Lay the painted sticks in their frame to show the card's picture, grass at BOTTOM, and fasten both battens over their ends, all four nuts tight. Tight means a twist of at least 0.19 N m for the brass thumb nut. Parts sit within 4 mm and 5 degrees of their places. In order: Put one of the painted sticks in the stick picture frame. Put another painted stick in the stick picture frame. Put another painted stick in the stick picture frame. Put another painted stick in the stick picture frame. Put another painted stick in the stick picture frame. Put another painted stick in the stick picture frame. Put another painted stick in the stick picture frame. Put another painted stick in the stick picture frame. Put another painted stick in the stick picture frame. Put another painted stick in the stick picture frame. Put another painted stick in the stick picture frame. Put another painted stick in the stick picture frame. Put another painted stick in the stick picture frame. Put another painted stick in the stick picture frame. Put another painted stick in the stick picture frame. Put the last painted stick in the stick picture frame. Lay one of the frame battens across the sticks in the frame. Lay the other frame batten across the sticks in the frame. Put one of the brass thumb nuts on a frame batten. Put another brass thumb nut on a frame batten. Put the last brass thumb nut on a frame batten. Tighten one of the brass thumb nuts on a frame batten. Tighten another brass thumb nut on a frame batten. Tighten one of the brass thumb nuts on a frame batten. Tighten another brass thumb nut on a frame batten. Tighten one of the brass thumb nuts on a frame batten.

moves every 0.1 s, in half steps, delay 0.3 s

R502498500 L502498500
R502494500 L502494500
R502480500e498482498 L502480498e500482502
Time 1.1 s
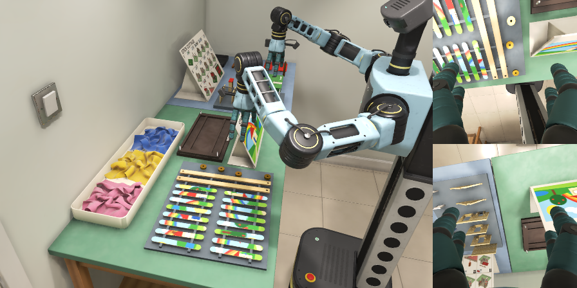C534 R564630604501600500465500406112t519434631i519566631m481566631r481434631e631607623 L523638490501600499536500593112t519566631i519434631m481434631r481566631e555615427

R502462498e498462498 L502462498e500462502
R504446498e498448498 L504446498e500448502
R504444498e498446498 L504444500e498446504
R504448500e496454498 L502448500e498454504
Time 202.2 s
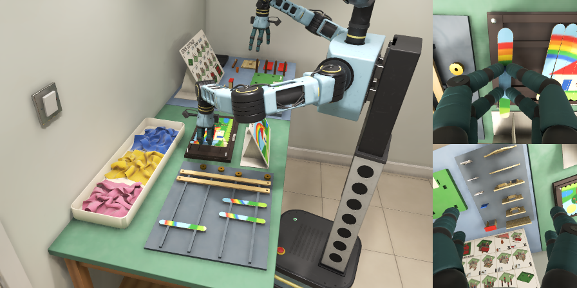C534 R550617646501600500453500412112t519434631i519566631m481566631r481434631e619594656 L490677529501600499517501599001t519509630i519492630m481491630r481509630e523603462

hold
hold
hold
hold
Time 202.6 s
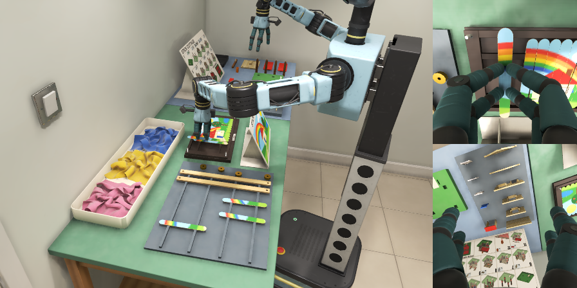C534 R551617646501600500453500412112t519434631i519566631m481566631r481434631e619594656 L487678537501600499516501599001t519509630i519492630m481491630r481509630e520604470

hold
L501500498
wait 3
L511508507508500508500
L518518517514500516500
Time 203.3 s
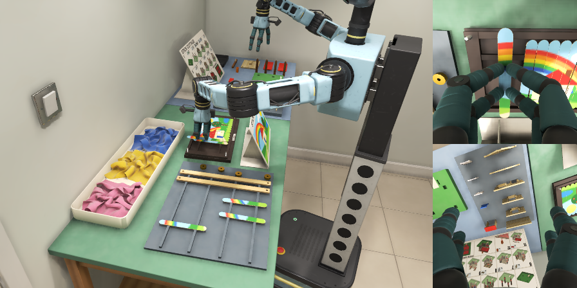C534 R551617646501600500453500412112t519434631i519566631m481566631r481434631e619594656 L487678537500600499516500599001t519509630i519492630m481491630r481509630e520604470

L524526517519500520500
L522526512520500518500
L518522503513500512500
L515516500
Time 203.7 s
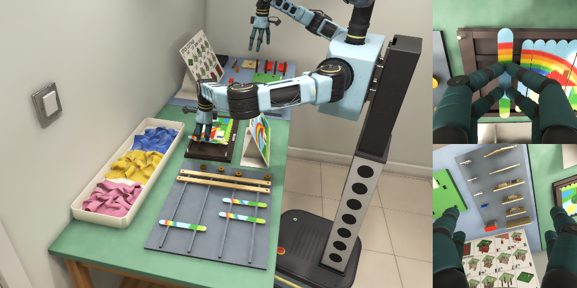C534 R550617646501600500453500412112t519434631i519566631m481566631r481434631e619594656 L488680539494600505516496599001t519509630i519492630m481492629r481509630e521604468

L513510497503500503500
L511506497
L511502497502500499500
L510500494503500497500
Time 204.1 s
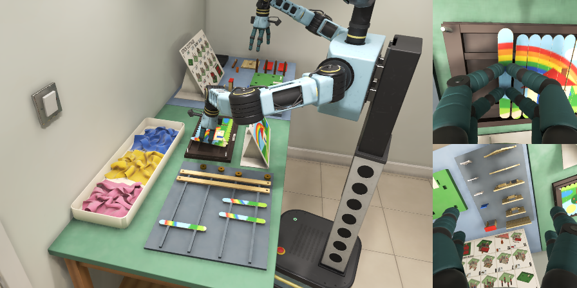C534 R551617646501600500453500412112t519434631i519566631m481566631r481434631e619594656 L491684540487598512516490598001t519509630i519492630m481492629r481509630e522606464

L505502495508500492500
L503506497509502488500
L503506497509502490500t500494497i500510495m500509496r500490495
Lt500501500i500501499m500500499r500499499
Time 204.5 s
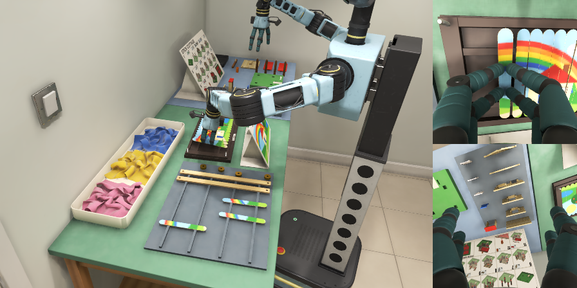C534 R550617646501600500453500412112t519434631i519566631m481566631r481434631e619594656 L492684540488598514516488598001t519509630i519492630m481492629r481509630e523606463

Lt500506501i500494501m500494501r500505501
Lt500506501i500493501m500493502r500506501
Li500492502r500506501
L500500500501500498500i500496501r500504501
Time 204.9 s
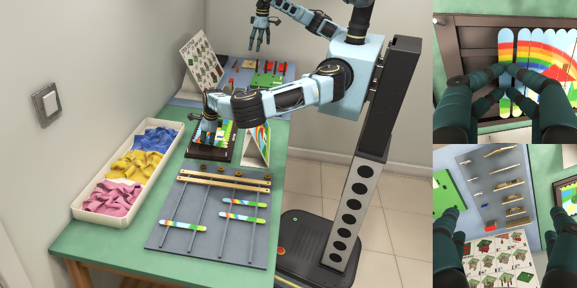C534 R550617646501600500453500412112t519434631i519566631m481566631r481434631e619594656 L492685539493598519516483597002t519509630i519492629m481492629r481509630e524607461

L498504499507502489500
L494510498514504481500
L496508499515504481500
L499504502512502487500
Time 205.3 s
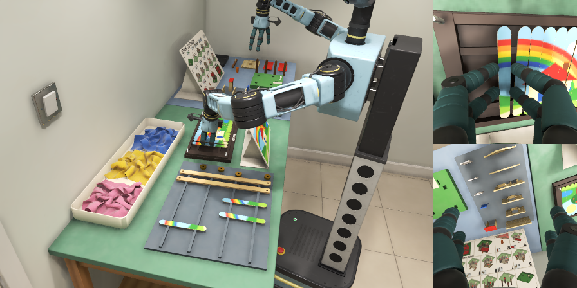C534 R551617646501600500453500412112t519434631i519566631m481566631r481434631e619594656 L493686539494598519516482597014t519515631i519485631m481485631r481515631e524607461

L502500507
L502498509
L502498507
hold
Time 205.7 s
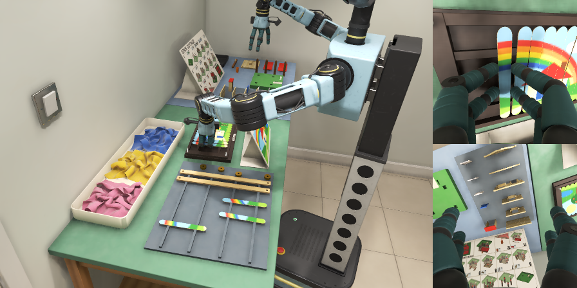C534 R550617646501600500453500412112t519434631i519566631m481566631r481434631e619594656 L492687540505596527516473595014t519515631i519485631m481485631r481515631e524609460

L502492499
L501484496
L500476492
L498472485
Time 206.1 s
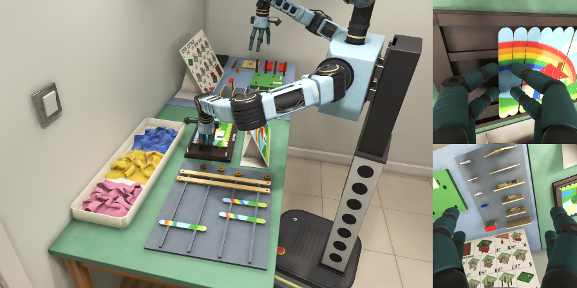C534 R551617646501600500453500412112t519434631i519566631m481566631r481434631e619594656 L492687541505596527516472595014t519515631i519485631m481485631r481515631e524609461

L495470464498500499500
L492470438e517476459
L486474407496502501500
L480482385494502500500t500503500i500498500m500497500r500502500
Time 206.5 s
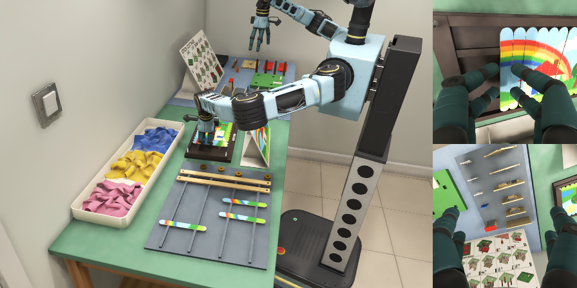C534 R551617646501600500453500412112t519434631i519566631m481566631r481434631e619594656 L492683539505596527516472595014t519515631i519485631m481485631r481515631e524608459

L476486367489500501500
L476488361489500501500t500502500i500498500
L477490357487500501500m500499500
L475492354487500501500
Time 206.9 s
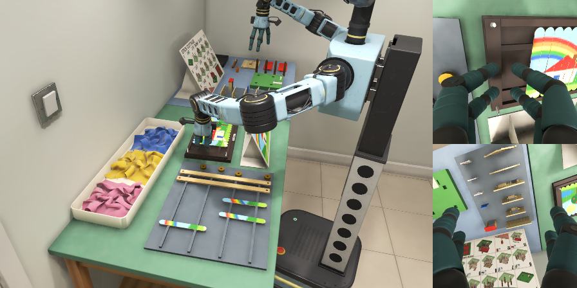C534 R551617646501600500453500412112t519434631i519566631m481566631r481434631e619594656 L489679522504597524516475595016t519516631i519484631m481484631r481516631e529604450

L475494354487500501500
L475498354487500501500
L473500356489502501500
L471502357489502503500
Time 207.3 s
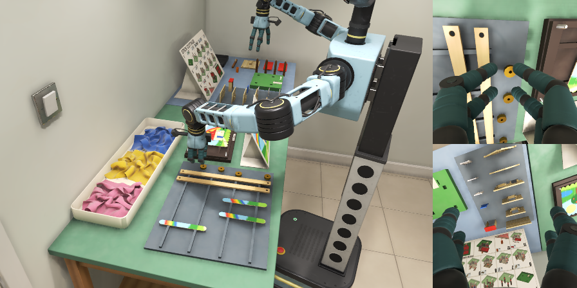C534 R551617646501600500453500412112t519434631i519566631m481566631r481434631e619594656 L484677496504598518516482597019t519518631i519483631m481482631r481517631e538602439

L472502358487500503500
L476502359487500503500
L478502359487500503500
L477502363487500503500
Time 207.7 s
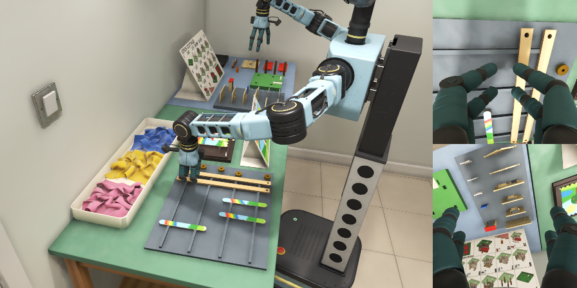C534 R550617646501600500453500412112t519434631i519566631m481566631r481434631e619594656 L479677469503599512517488598019t519518631i519483631m481482631r481517631e545600433

L479502378487500503500
L484500398489500503500
L488500424491500502500
L492498446493500502500
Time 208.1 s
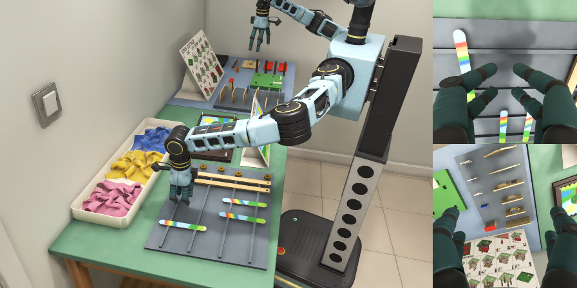C534 R550617646501600500453500412112t519434631i519566631m481566631r481434631e619594656 L475678444502600505517495598019t519518631i519483631m481482631r481517631e547600431

L495500472
hold
L502498499
hold
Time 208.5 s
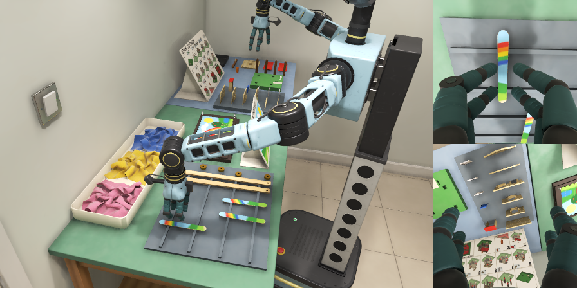C534 R550617646501600500453500412112t519434631i519566631m481566631r481434631e619594656 L472678430501600501517499599019t519518631i519483631m481482631r481517631e546601432

hold
hold
hold
hold
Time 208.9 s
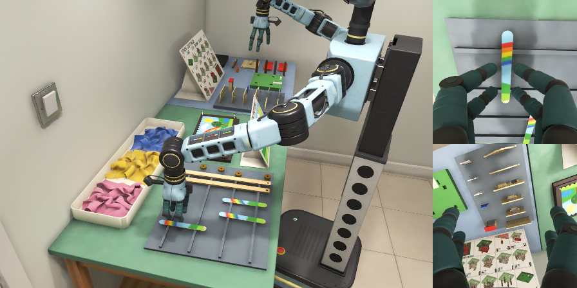C534 R550617646501600500453500412112t519434631i519566631m481566631r481434631e619594656 L472678430501600500517500599019t519518631i519483631m481482631r481517631e546601432

L503498503
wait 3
L508516502500502500500
L512536503
L512546503
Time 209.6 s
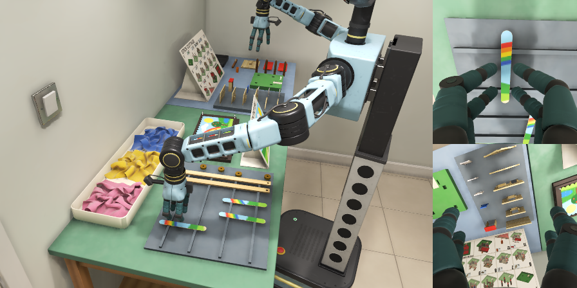C534 R550617646501600500453500412112t519434631i519566631m481566631r481434631e619594656 L472678430501600500517500599019t519518631i519483631m481482631r481517631e546601432

L508544502
L504534499
L504524501
L502512499
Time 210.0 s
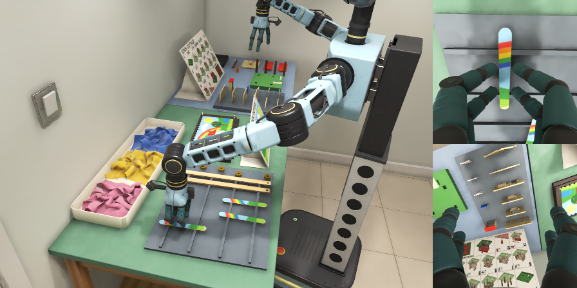C534 R550617646501600500453500412112t519434631i519566631m481566631r481434631e619594656 L473685430501600500518500598019t519518631i519483631m481482631r481517631e545602433

hold
hold
hold
Lt500496500i500505500m500505500r500495500
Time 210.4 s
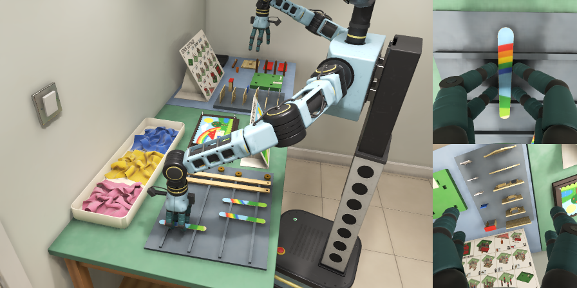C534 R550617646501600500453500412112t519434631i519566631m481566631r481434631e619594656 L473689430501600500518500598019t519518631i519483631m481482631r481517631e544603434

hold
Lt500496500m500505500r500495500
Lt499500500i500501500m500501500r500499500
Lt500495498i500508497m500509497r500491497
Lm500509496r500491496
Lt500494498i500509496m500510496r500490496
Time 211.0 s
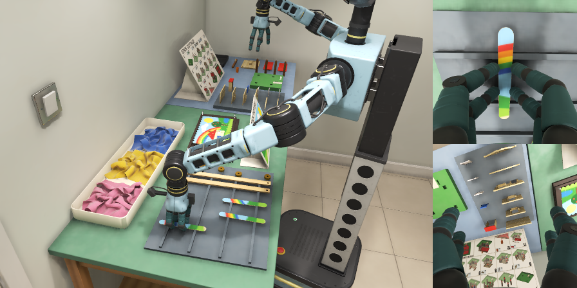C534 R550617646501600500453500412112t519434631i519566631m481566631r481434631e619594656 L473689430501600500518500598013t519514631i519486631m481485632r481514632e544603434

Li500507498
L502498501t500497499i500505498m500506498r500495498
L502492501i500506498m500507498r500493498
L503484503t500497499i500508497m500508497r500492497
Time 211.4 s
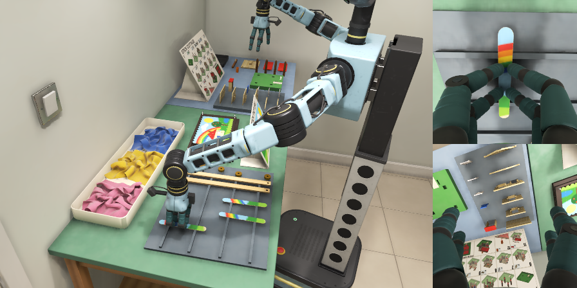C534 R551617646501600500453500412112t519434631i519566631m481566631r481434631e619594656 L473689430501600500518500598002t519510629i519491629m481491629r481509629e544603434

L502476507t500496498i500509496m500509496r500490496
L506470516t500495498i500510496m500510495r500489495
L508464533t500494497i500511495m500511494r500488494
L511462551t500493497i500512494m500512494r500486493
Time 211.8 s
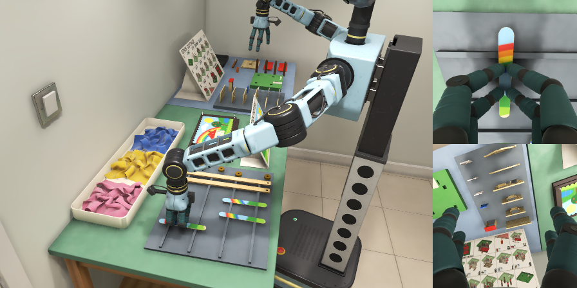C534 R550617646501600500453500412112t519434631i519566631m481566631r481434631e619594656 L473687430501600500518500598002t519510629i519492629m481492630r481509630e544603433

L514466570i500513493m500514493
L515474589t500492496i500515492m500515492r500484492
L517478606t500491496i500516492m500516492r500483491
L518484617t500490495i500517491m500517491r500482490
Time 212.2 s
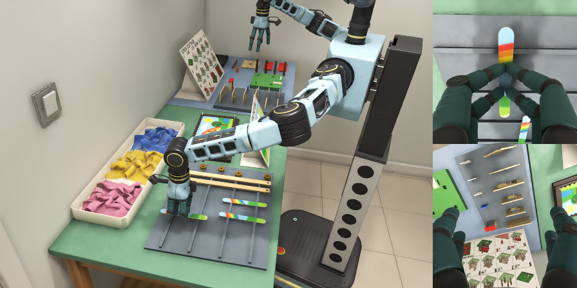C534 R550617646501600500453500412112t519434631i519566631m481566631r481434631e619594656 L475682437501600500518500598002t519509629i519492629m481492629r481509630e547601432

L519486621t500489495i500518490m500518490r500481489
L523490622i500519489m500519489r500479488
L525494623t500488494i500520489m500520489r500478488e469504523
L525496623t500487494i500521488m500521488r500477487e461504529
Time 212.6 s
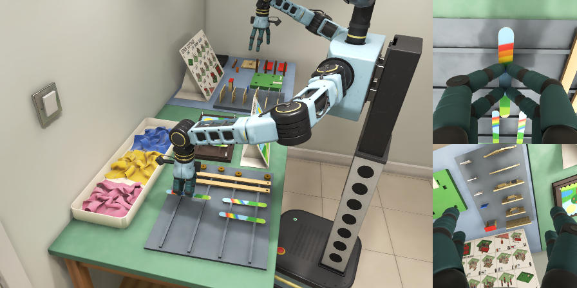C534 R550617646501600500453500412112t519434631i519566631m481566631r481434631e619594656 L477678456500600499518501598001t519509629i519492629m481492629r481509630e547600431

L522498624t500486493i500522487m500522487r500476486e456506538
L518498625500498500500e450504546
L518498625e448504554
L516498625e448508560
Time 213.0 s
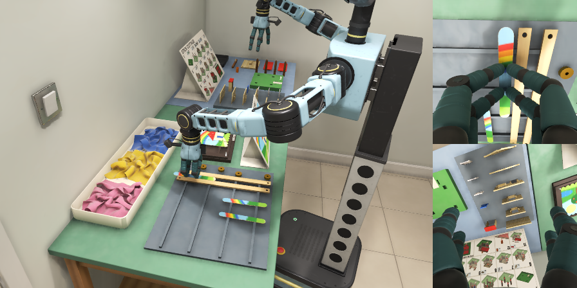C534 R550617646501600500453500412112t519434631i519566631m481566631r481434631e619593656 L481677478501600499518501598001t519509629i519492629m481492629r481509630e542601435

L518500625e449510567
L516502623
L516502616
L515504606
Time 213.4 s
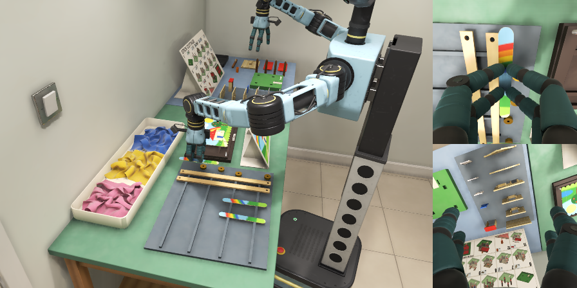C534 R550617646501600500453500412112t519434631i519566631m481566631r481434631e619594656 L483677498501600499517501599001t519509629i519492629m481492629r481509630e533602444

L515504591502498501500
L513502572
L510500555
L507500535
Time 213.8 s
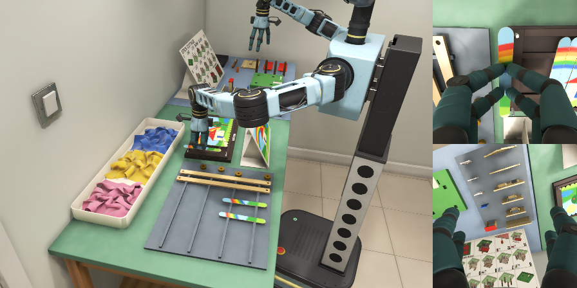C534 R550617646501600500453500412112t519434631i519566631m481566631r481434631e619594656 L485678522501600499517501599001t519509629i519492629m481492629r481509630e525604457

L505500518
hold
L502498501
hold
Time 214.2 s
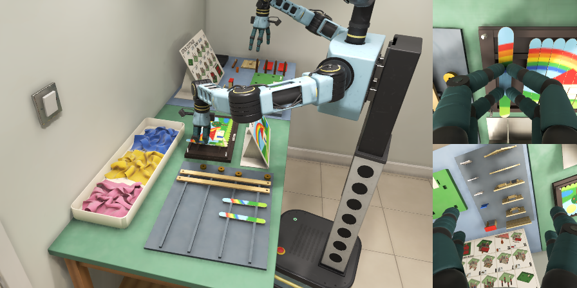C534 R551617646501600500453500412112t519434631i519566631m481566631r481434631e619594657 L487678532501600499516501599001t519509629i519492629m481492629r481509630e522605465

hold
hold
hold
L501500496
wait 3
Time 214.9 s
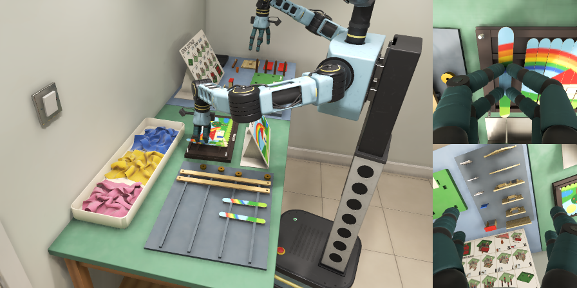C534 R551617646501600500453500412112t519434631i519566631m481566631r481434631e619594657 L487678532501600499516500599001t519509629i519492629m481492629r481509630e522605466

hold
Le496488507
L502498501e496478507
Le496476507
hold
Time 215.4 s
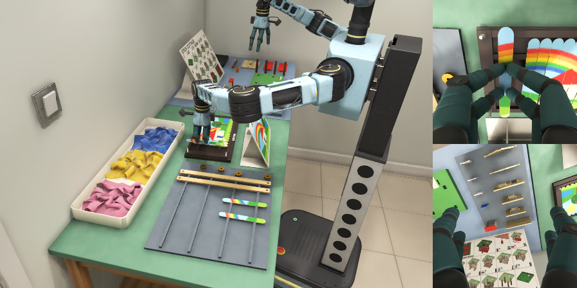C534 R551617646501600500453500412112t519434631i519566631m481566631r481434631e619594657 L487679532501600499516500599001t519509629i519492629m481492629r481509630e522605465

hold
hold
hold
L509506511508500508500
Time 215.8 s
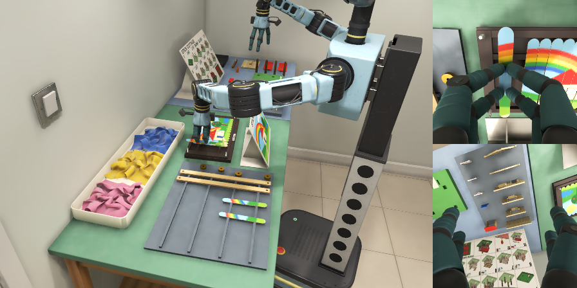C534 R551617646501600500453500412112t519434631i519566631m481566631r481434631e620594656 L487678532501600500516500599001t519509629i519492629m481492629r481509630e521602466

L517512521514498516500
L521520520519498520500
L522522512520498518500
L517520505513500512500
L514514502507500506500
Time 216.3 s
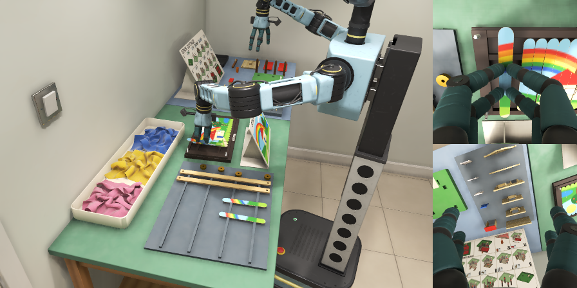C534 R550617646501600500453500412112t519434631i519566631m481566631r481434631e619594656 L487679533498600502516498599001t519509629i519492629m481492629r481509630e522602465

L513508499
L513504497
L511500497502500501500
L507500496505500497500
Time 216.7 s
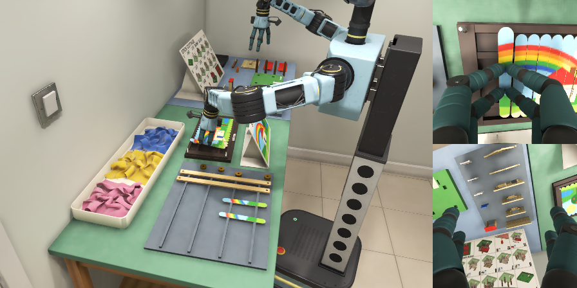C534 R551617646501600500453500412112t519434631i519566631m481566631r481434631e619594656 L490683536488599512516490598001t519509629i519492629m481492629r481509630e523604461

L505504495508500492500
L501508496511502489500t500487493r500477486
L501508496t500491496i500516492m500516492r500483491
L501504498505500495500t500499500i500503498m500503498r500496498
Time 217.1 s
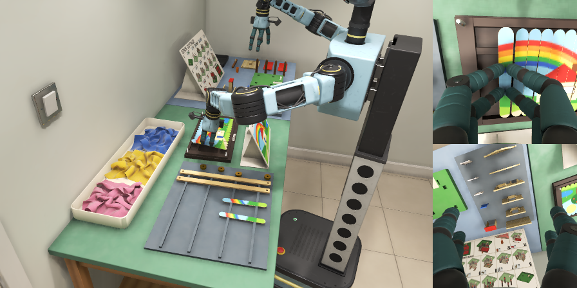C534 R551617646501600500453500412112t519434631i519566631m481566631r481434631e619594656 L492684535488598513516489598001t519509629i519492629m481492629r481509630e524604460

L502500499t500505502i500494501m500494501r500505501
Lt500506502i500493502m500493502r500506501
Lt500506502i500492502m500492502r500507502
L500500500501500498500i500495501m500496501r500504501
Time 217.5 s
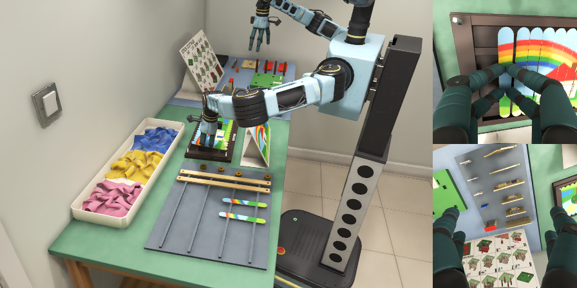C534 R550617646501600500453500412112t519434631i519566631m481566631r481434631e619594657 L492685535493598518516483597002t519509629i519492629m481492629r481509630e525605458

L499504498507502489500t500501500i500498500
L496510499514504481500
L498508499515504481500
L499502504511504489500
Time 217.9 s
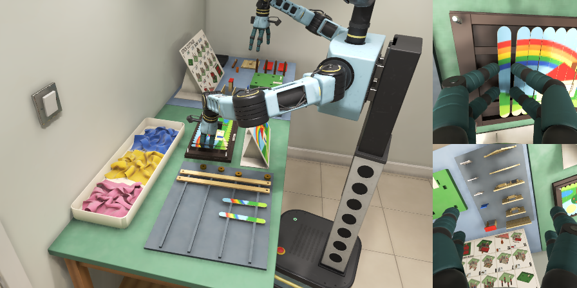C534 R551617646501600500453500412112t519434631i519566631m481566631r481434631e619594656 L492685535494598519515482597014t519515631i519485631m481485631r481515631e525605458

L500498506505502495500
L502498507
L504500507
L504500507
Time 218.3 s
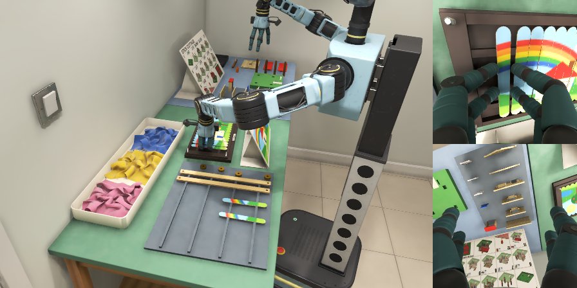C534 R550617646501600500453500412112t519434631i519566631m481566631r481434631e619594656 L492687535504596526515473595015t519515631i519485631m481485631r481515631e525606458

hold
L502496501
L501490498
L501484496
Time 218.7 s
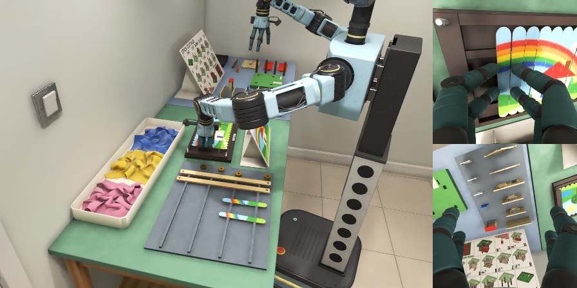C534 R551617646501600500453500412112t519434631i519566631m481566631r481434631e619594656 L492687537505596527515473595015t519515631i519485631m481485631r481515631e525607459

L502478492
L504472485
L512468464498500499500
L519466439
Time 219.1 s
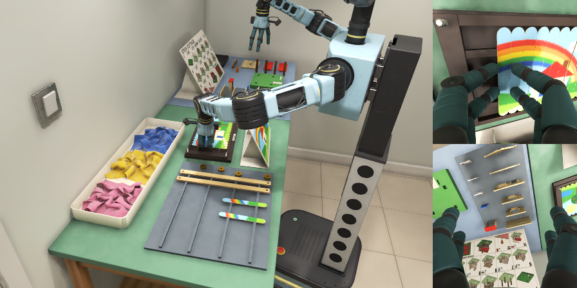C534 R551617646501600500453500412112t519434631i519566631m481566631r481434631e619594656 L492685537505596527515473595015t519515631i519485631m481485631r481515631e525606458

L527472408494500500500
L532480384489502501500t500502500i500498500m500497500r500502500
L536488369487502501500
L539492364487502501500m500498500r500502500
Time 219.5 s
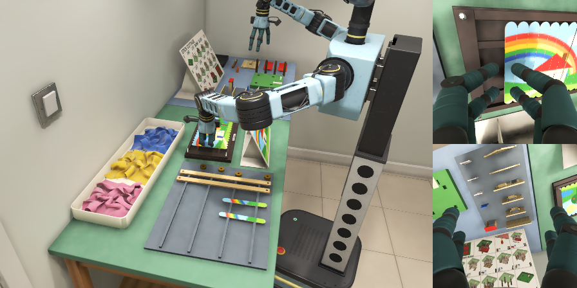C534 R550617646501600500453500412112t519434631i519566631m481566631r481434631e619594656 L493680531504596526515473595015t519515631i519485631m481485631r481515631e528604452

L542492360487502501500
L543494356487504501500
L544496354488504499500e602488439
Re498502499 L542500354488502499500e604494447
